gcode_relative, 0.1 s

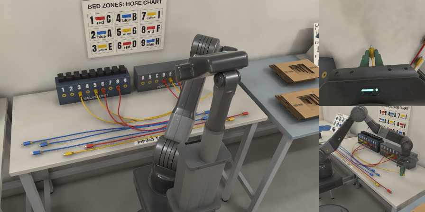R 479 -467 49, 0 0 -100, -98 -18 0, 15. Base. Camera -611 331 1006, 71 -28 -65, -33 -94 6

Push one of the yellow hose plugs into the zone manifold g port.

G91 G1 X2.6 Y6.7 Z13.0 A0.0 B0.0 C5.7 S0.0
